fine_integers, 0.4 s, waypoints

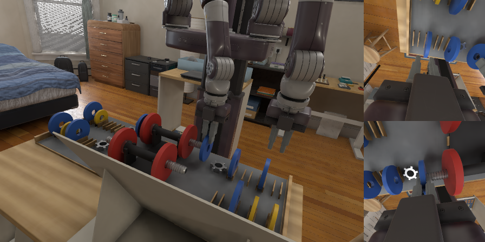R 385 143 114, 3 0 -100, -1 -100 0, 12. L 392 343 165, -15 0 -99, 0 -100 0, 20. Base. Camera 979 330 455, -81 -39 -43, -47 88 9
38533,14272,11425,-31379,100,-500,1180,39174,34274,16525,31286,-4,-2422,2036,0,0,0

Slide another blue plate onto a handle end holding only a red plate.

38545,11283,11486,-31424,91,-480,0,39139,34267,16541,31299,-3,-2418,2036,14,-17,-2
